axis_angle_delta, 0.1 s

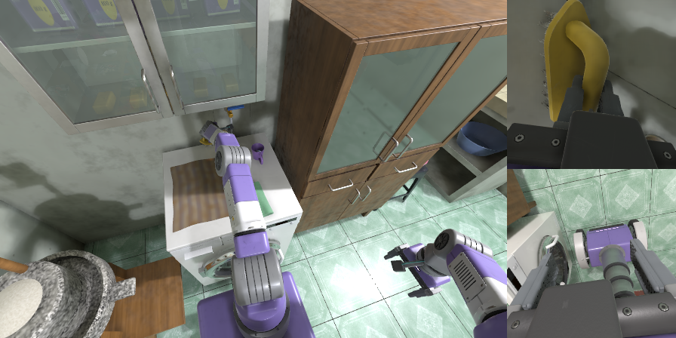R 450 77 182, 0 0 -100, 0 -100 0, 94. L 34 926 101, 12 70 -71, 11 70 71, 23. Camera -8 72 862, 18 59 -79, 96 -29 0

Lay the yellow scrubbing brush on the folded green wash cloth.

right position: 0.0 0.0 0.0
left position: 0.4 -1.9 0.2; rotation: -0.14 0.04 -0.99 3.5; gripper: 0.0
